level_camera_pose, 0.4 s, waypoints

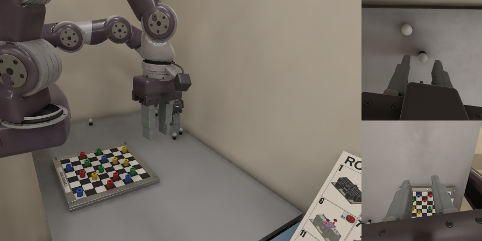R -37 241 509, 0 100 0, -72 0 -69, 34. L 4 462 1049, 15 99 7, 40 0 -92, 39. Base. Camera 533, 3 39 92, 100 -7 0
R491560377500600500428500431034 L501616512515599507540500408039 B500500500

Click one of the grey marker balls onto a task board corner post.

L502628512516599507540500408039
